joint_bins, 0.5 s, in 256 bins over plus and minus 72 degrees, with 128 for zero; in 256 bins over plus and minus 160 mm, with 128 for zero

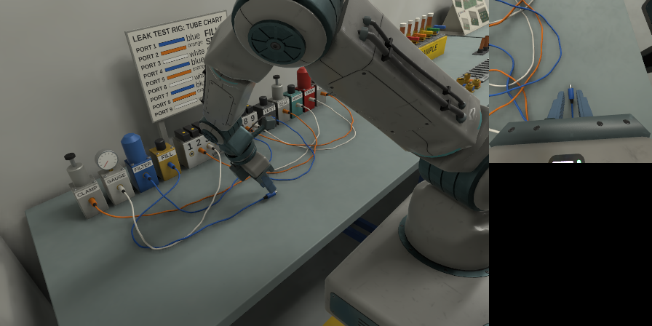R joints -68 44 -56 119 18 47 102, 440 86 891, -7 -42 -90, -99 16 1, 23. Torso joints 509. Base. Camera -41 506 1353, 68 -51 -52, -65 -75 -12

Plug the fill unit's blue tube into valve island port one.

131 132 132 129 131 122 127 53 128 128 128 128
